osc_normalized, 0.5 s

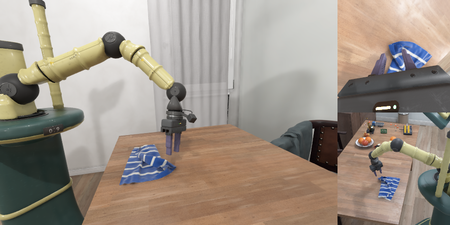R 537 301 75, 1 -20 -98, 0 -98 20, 43. Camera 847 -144 339, -57 80 -21, 82 57 -5

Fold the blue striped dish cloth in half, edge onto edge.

[0.051, -0.090, 0.040, 0.287, 0.003, 0.001, 0.21]
